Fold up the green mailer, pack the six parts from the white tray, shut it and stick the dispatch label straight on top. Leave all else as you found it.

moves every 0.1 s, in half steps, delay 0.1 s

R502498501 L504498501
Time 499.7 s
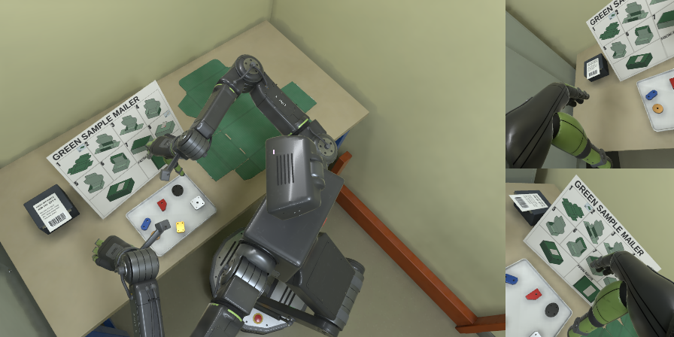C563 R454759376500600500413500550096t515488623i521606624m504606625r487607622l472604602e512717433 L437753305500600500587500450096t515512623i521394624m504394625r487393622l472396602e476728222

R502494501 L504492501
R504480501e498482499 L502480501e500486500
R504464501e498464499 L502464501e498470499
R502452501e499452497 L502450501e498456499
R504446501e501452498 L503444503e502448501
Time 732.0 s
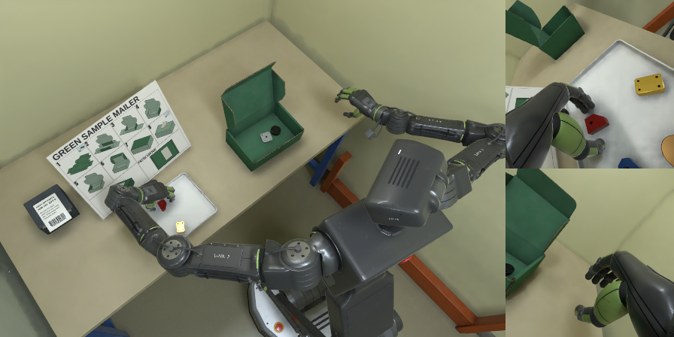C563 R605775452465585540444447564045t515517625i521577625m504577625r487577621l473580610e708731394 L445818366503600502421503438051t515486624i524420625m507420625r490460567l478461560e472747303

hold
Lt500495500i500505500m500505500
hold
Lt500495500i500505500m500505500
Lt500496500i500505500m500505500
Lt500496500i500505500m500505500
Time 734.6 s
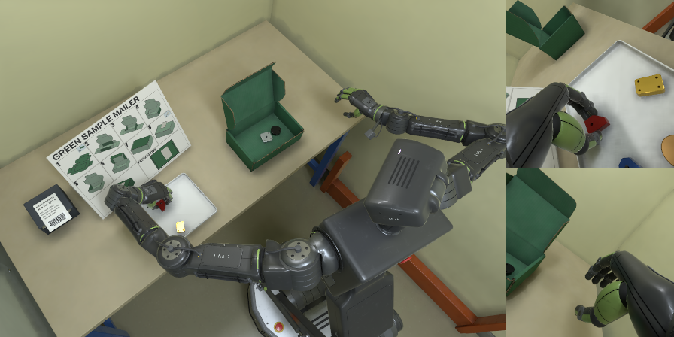C563 R605775452465585540444447564045t515517625i521577625m504577625r487577621l473580610e708731394 L445817366503600502421503438023t515474624i524435626m506436625r490459557l479459552e472747303

L503450499e490472486
L503448499r500498499
L501456498
L503470499
L503484499
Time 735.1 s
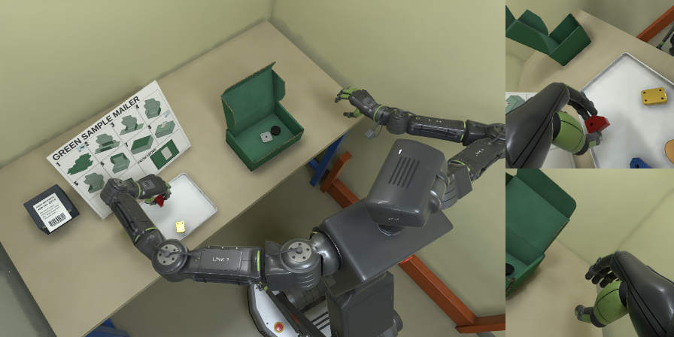C563 R605775452465585540444447564045t515517625i521577625m504577625r487577621l473580610e708731394 L445806366502600502421503438023t515474624i524435625m506436625r490457556l478459551e470741299

hold
hold
L511474504
L526450511500498500500
L546442521500488500500
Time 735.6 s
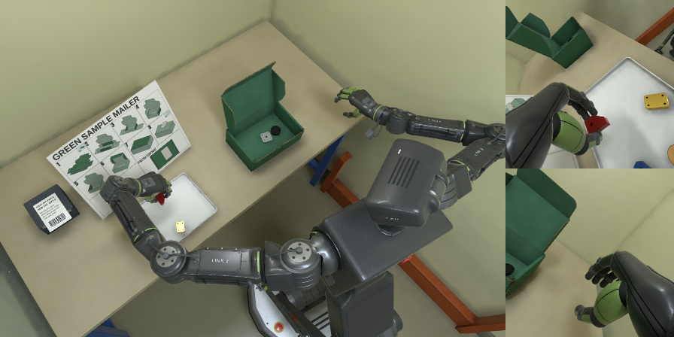C563 R605775452465585540444447564045t515517625i521577625m504577625r487577621l473580610e708731394 L447801367502600502421503438023t515474624i524435625m506436625r490457556l478459551e470740298

L564448530500478500500
L569466532500470500500
L567484531500466500500t499487497
L566494530500464500500t500486496i499507498m500507497
L566496530501464498500t500484496i499508498m500508497e499488485
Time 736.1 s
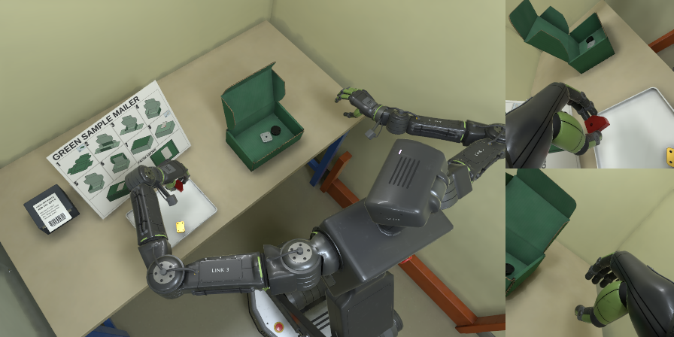C563 R605775452465585540444447564045t515517625i521577625m504577625r487577621l473580610e708731394 L464792375501600502439502421023t515474624i524436625m506436625r490457556l478459551e469735288

L566496530501464498500t500486496i499507498
L564496530500464500500t501484496i499508498
L566496530500464500500m500509497
L565496532500464500500t501483496
L566496530500464500500
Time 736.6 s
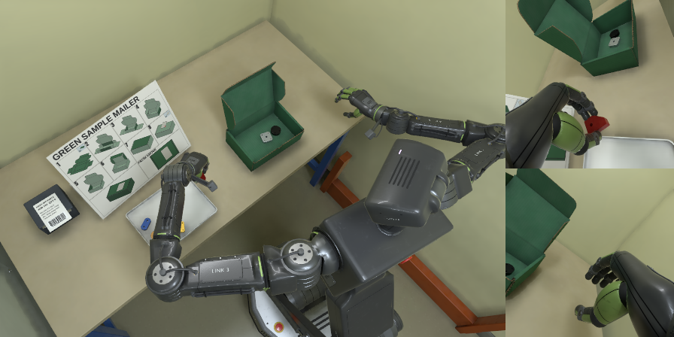C563 R605775452465585540444447564045t515517625i521577625m504577625r487577621l473580610e708731394 L481792384500600502469502405022t515473624i524436625m506436625r490457556l478459551e469733286

L566496530500462500500
L565496532500462500500
L565496532500464500500
L563496532500464500500
L564496530500462500500e511518570
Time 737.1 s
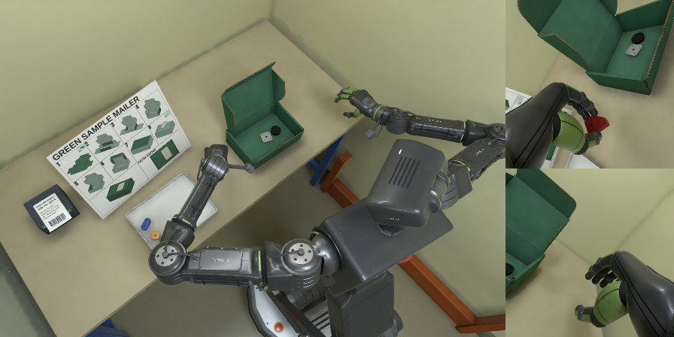C563 R605775452465585540444447564045t515517625i521577625m504577625r487577621l473580610e708731394 L499791394500600501502501400022t514473624i524436625m506436626r490457556l478459551e469736297

L566496530500462500500e516520578
L568496535502464501500e523522587
L577498545502468501500
L583498554500474500500
L584500561500486500500
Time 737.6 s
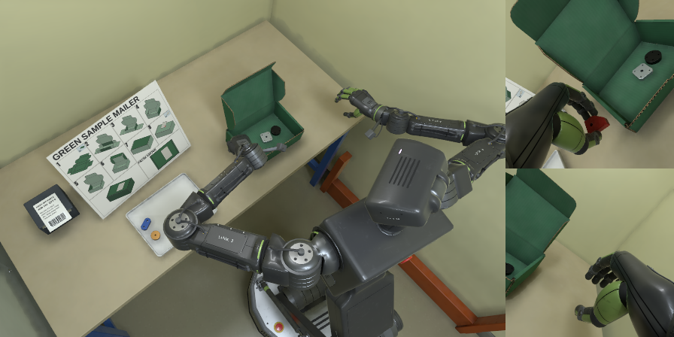C563 R605775452465585540444447564045t515517625i521577625m504577625r487577621l473580610e708731394 L518791405499600502535502406022t515473624i524436625m506436626r490457556l478459551e474742320

L579502565500494500500t501486496i499507498m500508497e559510596
L557506572t501489497i499505498m500506497
L531510579t501488497i499506498m500507497
L503524580t502485496
L480542572t502483495i498507498m500508497
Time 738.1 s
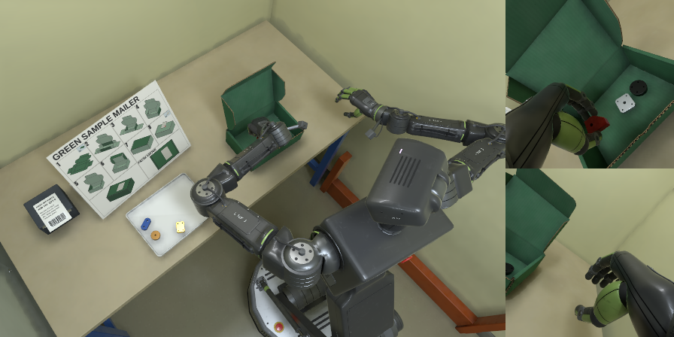C563 R606775452465585540444447564045t515517625i521577625m504577625r487577621l473580610e708731394 L533794426499600501539501408023t515474624i524436625m506436625r490457556l478459551e489746344

L480568542
L489586513i498508498e517534500
L494580498
L495562496
L497546497t500487496i500506498m499507497
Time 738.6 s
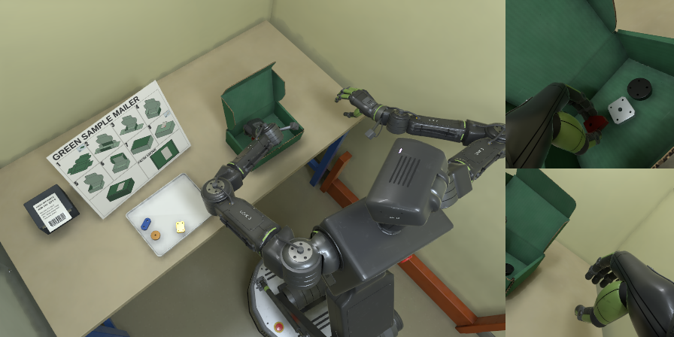C563 R605775452465585540444447564045t515517625i521577625m504577625r487577621l473580610e708731394 L530811434499600501539501408021t515473624i523437625m507436625r490457556l478459551e496753348

L499532497t500490498i500505499m499506498
L499516497
hold
Lt501487497i499505498
Lt501485496i499506498m500508497
Lt501488497i499505499m500506498
Lt500496499i500501500m500502499
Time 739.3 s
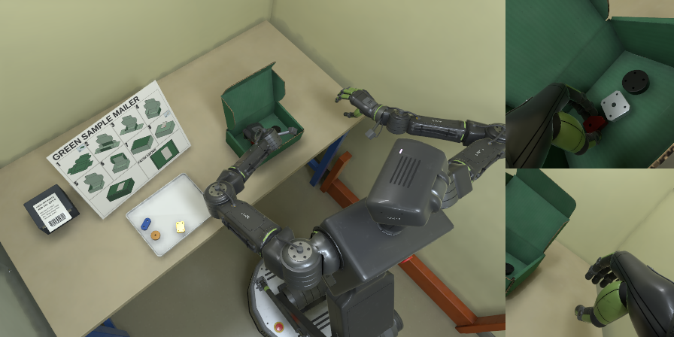C563 R606775452465585540444447564045t515517625i521577625m504577625r487577621l473580610e708731394 L530818434499600502539502408022t515473624i524437625m506436625r490457556l478459551e498757347

Lt500501500i500499500m500499500
Lt500503500i500497500m500497500
Lt500505500i500495500m500495500
Lt500518500i500484500m500482499r500502504l500500503
Lt500521500i500483500m500484500l500501503
Lt500522500i500488500m500490500r500502507l501502506
Lt500515499i500496500r500500504
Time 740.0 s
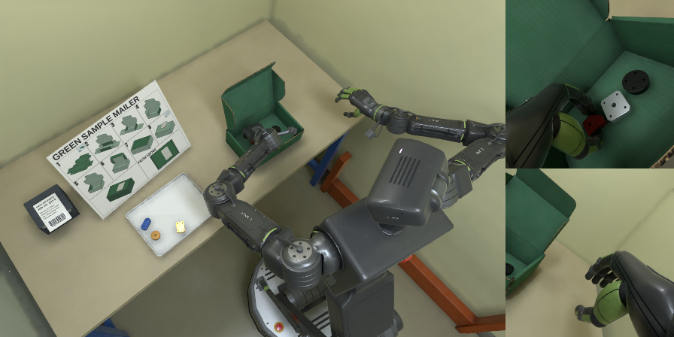C563 R605775452465585540444447564045t515517625i521577625m504577625r487577621l473580610e708731394 L530818434500600502539502408049t515485624i524422626m506420625r490459559l478459553e498757347

Lt501509499r500500504l500500503
Ll500500502
Lt500499501r500501503l500501502
L499496496t500494501
L499472496t499493501
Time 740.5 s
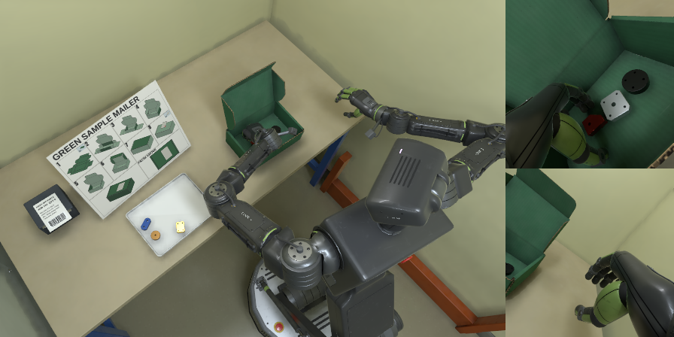C563 R605775452465585540444447564045t515517625i521577625m504577625r487577621l473580610e708731394 L530819434499600502539502408067t516499623i524417625m506417625r490459565l478461559e498757347

L497444497t500494500
L499416497t500494500e483458506
L503404492t500493501i500503500m500503500r500500499e482450508
L511410470t500499500i499500500m500501500r500499500
L517430442t500499500i500499500m500499500
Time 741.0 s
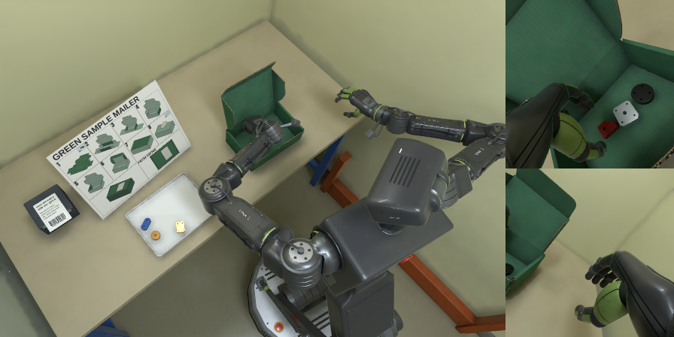C563 R605775452465585540444447564045t515517625i521577625m504577625r487577621l473580610e708731394 L530803434499600502539502408056t515489624i524418626m506418625r490460566l478461559e494749348

L507456422i500499500
L490476411m500499500
L459488415r500501500
L432494424e445486423
L420498428498502499500e444480409
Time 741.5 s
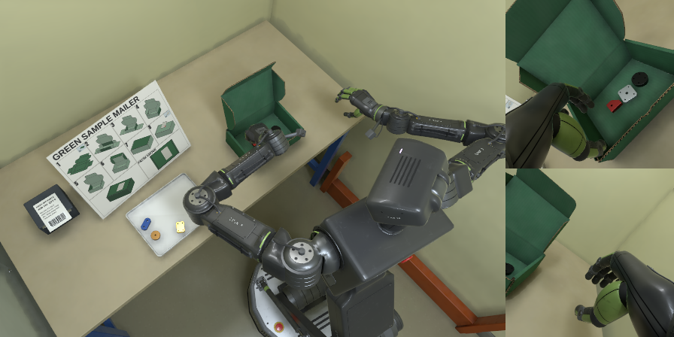C563 R606775452465585540444447564045t515517625i521577625m504577625r487577621l473580610e708731394 L531792416499600502539502408056t515489624i524418626m506417625r490459566l478461559e483746336

L420496428e450482403
L420498428500504500500e459480398
L422500429500506500500
L422498429500508500500
L420498428500508500500
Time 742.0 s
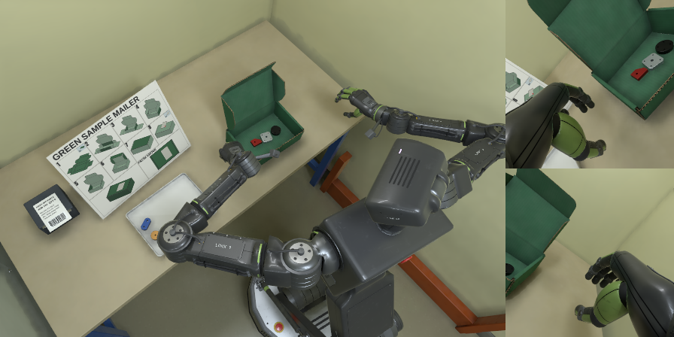C563 R605775452465585540444447564045t515517625i521577625m504577625r487577621l473580610e708731394 L510791397499600502537502407056t515489624i524418626m506417625r490460566l478461559e471740308

L420498428500508500500
L422500429500506500500
L421500431500506500500
L421500431500508500500
L421500431500508500500
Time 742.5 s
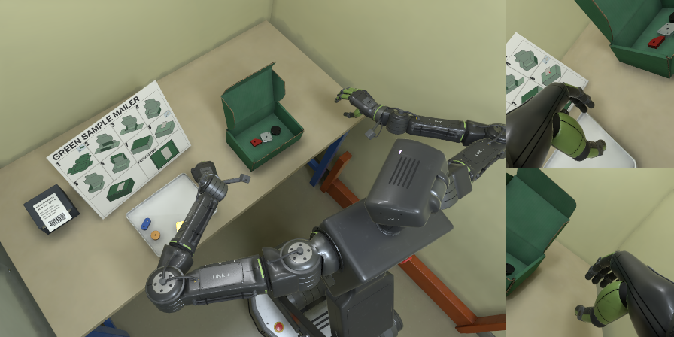C563 R605775452465585540444447564045t515517625i521577625m504577625r487577621l473580610e708731394 L486791375499600502529503404056t515489624i524418626m506417625r490460566l478461559e470732278

L422498429500506500500
L422498429500506500500
L422500429502508501500
L423502431502508501500
L423508431500506500500
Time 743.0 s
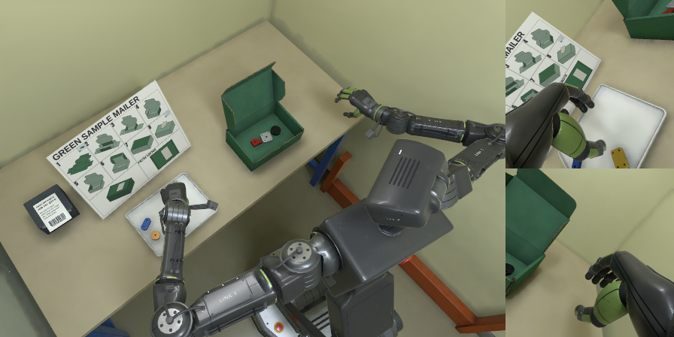C563 R605775452465585540444447564045t515517625i521577625m504577625r487577621l473580610e708731394 L466791358499600503523503403056t515489624i524418626m506417625r490460566l478461559e477723258

L428522435500504500500
L434534442
L451536454500502500500
L465530468
L482516485
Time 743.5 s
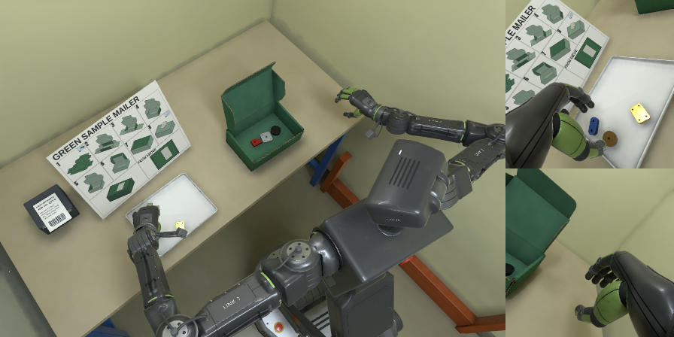C563 R605774451465585540444447564045t515517625i521577625m504577625r487577621l473580610e708731394 L447797340499600504520504402056t515489624i524418626m506417625r490460566l478461559e480720253

hold
hold
hold
L503498499
L503502499
